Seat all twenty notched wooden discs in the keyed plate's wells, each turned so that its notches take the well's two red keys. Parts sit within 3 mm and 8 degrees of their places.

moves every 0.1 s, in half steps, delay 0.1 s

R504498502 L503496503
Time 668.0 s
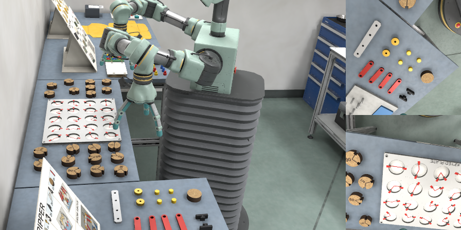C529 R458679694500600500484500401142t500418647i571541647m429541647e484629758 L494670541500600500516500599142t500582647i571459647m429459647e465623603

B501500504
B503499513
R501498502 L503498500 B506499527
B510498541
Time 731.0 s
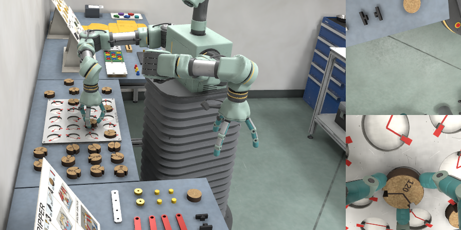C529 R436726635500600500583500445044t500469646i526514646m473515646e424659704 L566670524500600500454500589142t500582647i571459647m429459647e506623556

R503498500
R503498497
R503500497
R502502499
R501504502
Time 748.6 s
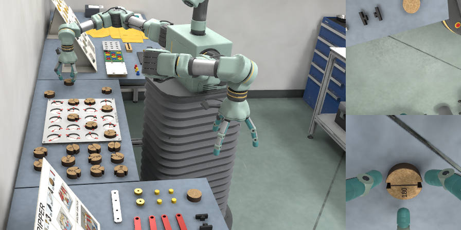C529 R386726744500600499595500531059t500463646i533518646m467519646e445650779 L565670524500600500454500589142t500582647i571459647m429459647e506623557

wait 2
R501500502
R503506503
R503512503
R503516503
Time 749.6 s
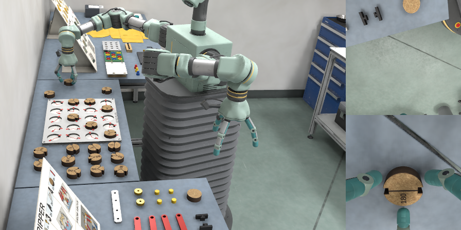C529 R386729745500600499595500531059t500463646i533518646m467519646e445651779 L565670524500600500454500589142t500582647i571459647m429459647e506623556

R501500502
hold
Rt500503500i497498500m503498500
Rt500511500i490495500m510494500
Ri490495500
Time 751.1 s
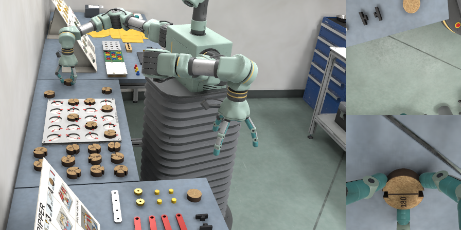C529 R386729745500600499595500531045t500470645i526515646m473515646e445651779 L565670524500600500454500589142t500582647i571459647m429459647e506623556

R517448486500494500500
R538450468500484500500
R558460448500474500500
R576470432500464500500
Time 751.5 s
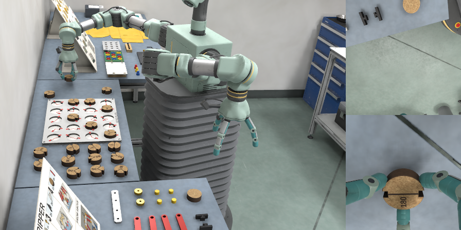C529 R389722742500600499594500535045t500470645i526515646m473515646e447649781 L565670524500600500454500589142t500582647i571459647m429459647e506623556

R585476425500460500500
R589482422502458499500e499490498
R589488419502458499500
R589494416500458500500
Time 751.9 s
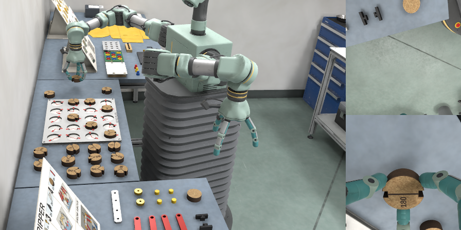C529 R402719730500600500583500555045t500470645i526515646m473515646e448648782 L566670524500600500454500589142t500582647i571459647m429459647e505623556

R591496415500458500500
R593498415499458498500
R592498417499458498500e469492463
R590500418499458498500
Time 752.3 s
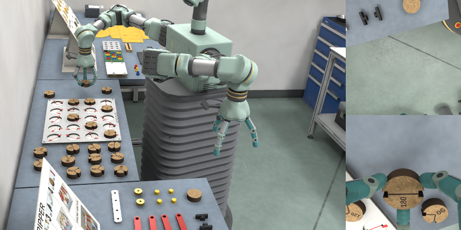C529 R417718716500600500568500573045t500470645i526515646m473515646e445647778 L565670524500600500454500589142t500582647i571459647m429459647e505623556

R590500421499458498500
R587504423500460500500
R584506429500462500500i486492495m514491495
R575510436500466500500
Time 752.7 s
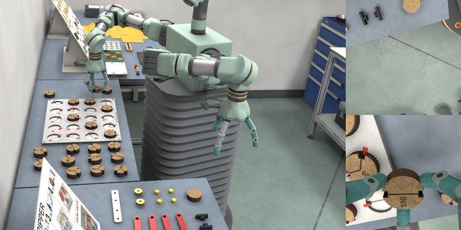C529 R431719703500600500549500587044t500470645i526515646m473515646e438646770 L566670524500600500454500589142t500582647i571459647m429459647e505623556

R564512446499470498500
R547522463499478498500
R530528480e483510470
R518528493
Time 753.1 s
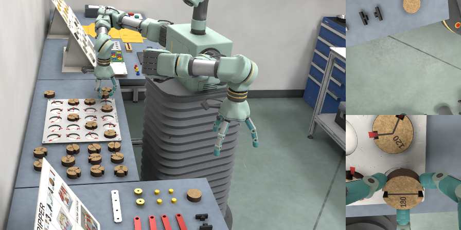C529 R441722694500600500534500594045t500470645i526515646m473515646e433648762 L566670524500600500454500589142t500582647i571459647m429459647e505623556

R507520499
R504512502
hold
R501500502
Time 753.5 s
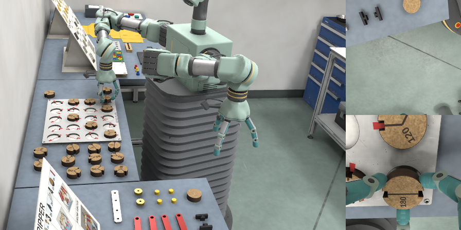C529 R442726694500600500533500594045t500470645i526515646m473515646e433649761 L566670524500600500454500589142t500582647i571459647m429459647e505623556

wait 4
R501498502
hold
hold
R501498502500498500500
R503498503
R503500503
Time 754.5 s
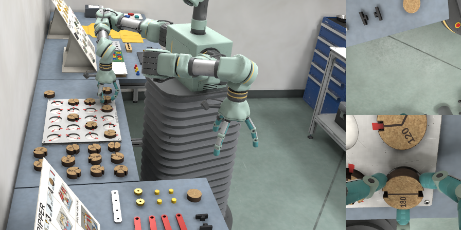C529 R442726694500600500533500594045t500470645i526515646m473515646e433649761 L566670524500600500454500589142t500582647i571459647m429459647e505623556

R503502503500498500500i487491495m515491494
R501504502
R500506503
R501506502
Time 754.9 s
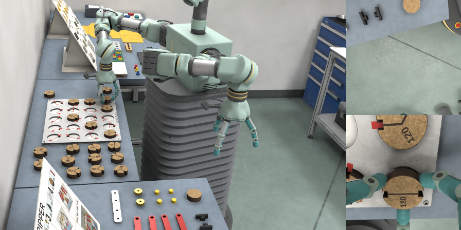C529 R442726694500600500532500595045t500469645i526514646m473515646e433649761 L566670524500600500454500589142t500582647i571459647m429459647e505623556

R503508503
R504506502
R503506500
R501506502
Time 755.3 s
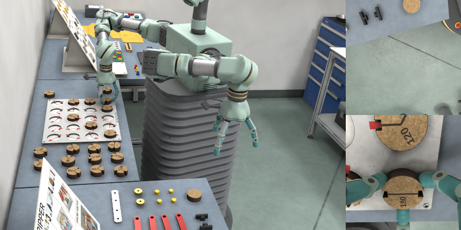C529 R442728694500600500532500595044t500469646i526514646m473515646e433650761 L566670524500600500454500589142t500582647i571459647m429459647e505623556

R501508502
hold
R501502502
hold
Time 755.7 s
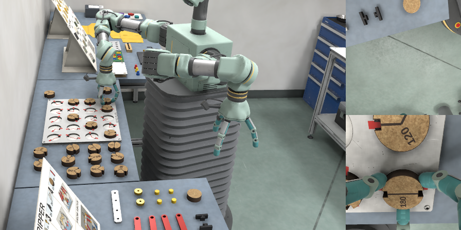C529 R442729694500600500532500595044t500469646i526514646m473515646e433651761 L566670524500600500454500589142t500582647i571459647m429459647e505623556

hold
Rt500506499i493496498m507495498
R501498502t500501500i499500500m501500500
R501488502t500499500i501501500m499501500
R503476503t500497500i503501500m498501500
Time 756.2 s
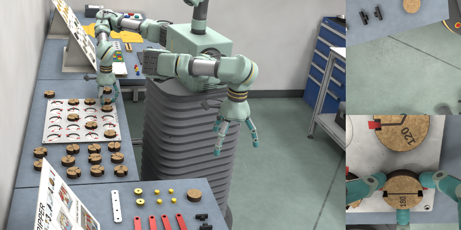C529 R442729694500600500532500595047t500468646i527515646m472516646e433651761 L566670524500600500454500589142t500582647i571459647m429459647e505623556

R501460504498506501500t500496500i503502500m497502500
R499452511500512500500i503501500
R498458525500524500500i503502500m497502500
R497470539500534500500t500499500i503502500
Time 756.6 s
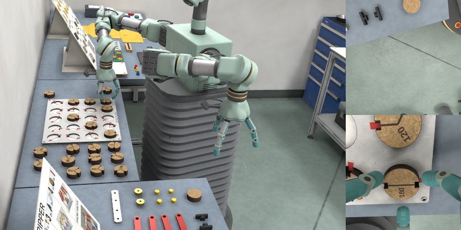C529 R442722695500600500537500593054t500464646i531517646m469517646e434648764 L566670524500600500454500589142t500582647i571459647m429459647e505623556

R496482551500542500500t500498500m498501500
R495490556500546500500i501502500
R495494559500548500500
R492496559500550500500
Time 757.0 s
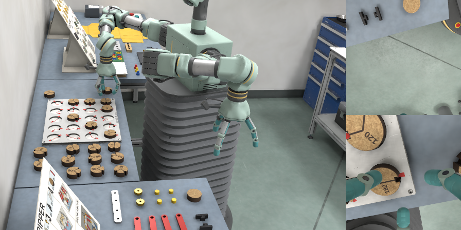C529 R441720704500600500559500581059t500462646i532519646m468518646e440648773 L566670524500600500454500589142t500582647i571459647m429459647e505623556

R492498559500550500500
R492498559500550500500
R495500559501550502500
R495500559501550502500
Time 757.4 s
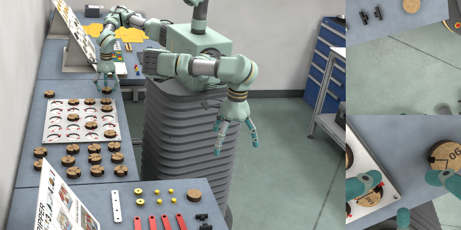C529 R439720714500600499579500561059t500462646i532519646m468518646e448649783 L566670524500600500454500589142t500582647i571459647m429459647e505623556

R497500558500550500500
R498502557500548500500
R497504552500544500500
R498506547502538499500
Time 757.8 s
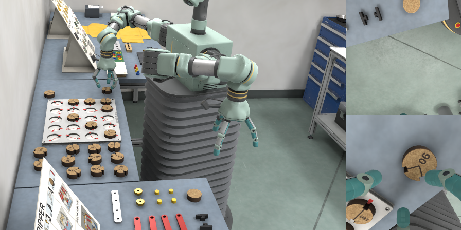C529 R439721723500600499593500537059t500462646i532519646m468518646e457651790 L566670524500600500454500589142t500582647i571459647m429459647e505623556

R498510538500532500500
R499514530500526500500
R500518518501518502500
R501520510
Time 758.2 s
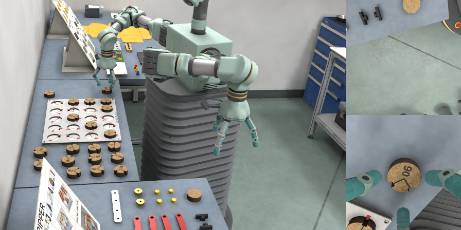C529 R438723728500600499598500522059t500462646i532519646m468518646e461651794 L566670524500600500454500589142t500582647i571459647m429459647e505623556

hold
R503508500500500500500
R502500499
hold
